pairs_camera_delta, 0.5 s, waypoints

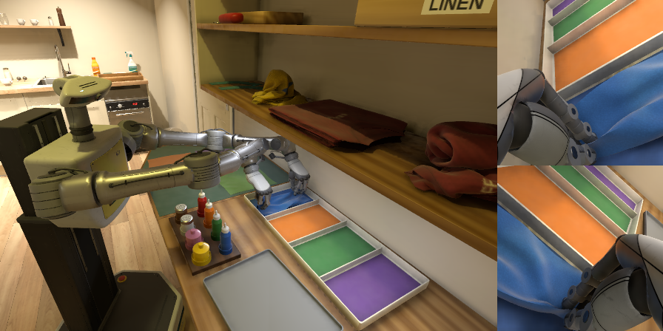R 60 167 1144, -1 89 45, 57 38 -73, 0, tips 17 39 135, 27 53 136, 9 56 136, -11 45 62. L 218 121 1244, -2 89 46, -61 -37 70, 0, tips 16 -39 135, 26 -53 135, 5 -54 135, -11 -44 63. Base. Camera 699, 2 -89 -46

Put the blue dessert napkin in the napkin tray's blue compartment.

R: position x=+1 y=-8 z=-7 rotation rx=-2.6 ry=+0.9 rz=-1.9 thumb thumb_x=+3 thumb_y=+23 thumb_z=-9 index index_x=-5 index_y=-11 index_z=-5 middle middle_x=-3 middle_y=-11 middle_z=-6 ring ring_x=+0 ring_y=+2 ring_z=-2 | L: position x=+2 y=-9 z=-8 rotation rx=-2.5 ry=-0.1 rz=-2.5 thumb thumb_x=+3 thumb_y=-21 thumb_z=-8 index index_x=-4 index_y=+9 index_z=-3 middle middle_x=+0 middle_y=+9 middle_z=-5 ring ring_x=+0 ring_y=-3 ring_z=-3 | base forward=+0 left=+0 turn_left=+0.0
